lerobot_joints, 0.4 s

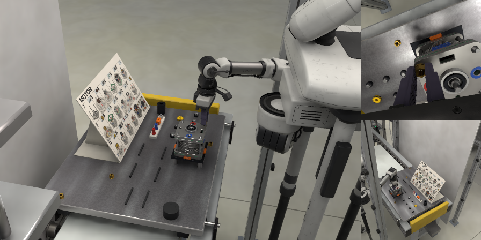R joints 115 95 -76 135 -77 96 -147, 464 -244 160, 0 0 -100, 22 98 0, 14. Torso joints 684. Base. Camera 451 971 965, 7 -83 -56, -99 -11 3
{"j1.pos": 115.4, "j2.pos": 94.8, "j3.pos": -76.4, "j4.pos": 134.8, "j5.pos": -77.0, "j6.pos": 96.2, "j7.pos": -146.8, "grip.pos": 13, "t1.pos": 683.5, "forward.pos": 0.0, "left.pos": 0.0, "turn_left.pos": 0.0}

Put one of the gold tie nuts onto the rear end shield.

{"j1.pos": 115.6, "j2.pos": 95.1, "j3.pos": -76.9, "j4.pos": 135.1, "j5.pos": -77.3, "j6.pos": 95.3, "j7.pos": -141.1, "grip.pos": 0, "t1.pos": 683.5, "forward.pos": 0.1, "left.pos": 0.0, "turn_left.pos": 0.0}
